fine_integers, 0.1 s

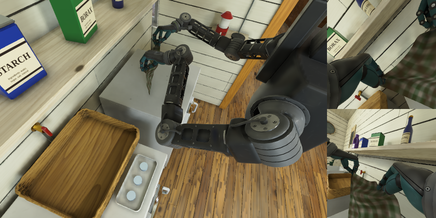R 646 -198 302, -1 70 -71, 57 59 57, 0, tips 5 53 120, 21 45 124, 5 65 126, -12 50 121. L 591 9 293, 40 26 -88, -89 -13 -44, 0, tips 13 -40 124, 21 -47 124, 2 -50 125, -12 -47 122. Base. Camera 188 552 860, 26 -53 -80, -83 -54 9
64608,-19827,30246,-8022,-25813,-10521,0,489,5253,11952,2052,4524,12377,490,6497,12591,-1242,5025,12149,59076,935,29283,-20492,16980,-2053,0,1270,-4046,12409,2065,-4667,12431,165,-4974,12547,-1249,-4738,12199,0,0,0

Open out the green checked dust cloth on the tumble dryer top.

68286,-18972,32488,-9478,-25056,-10994,0,1838,7561,10693,1865,2862,11477,487,5235,12085,-1223,4987,12137,62845,1790,31509,-20119,16891,-1986,8,1940,-7460,10613,1854,-2681,11339,470,-3887,11884,-1247,-4734,12199,12,2,0
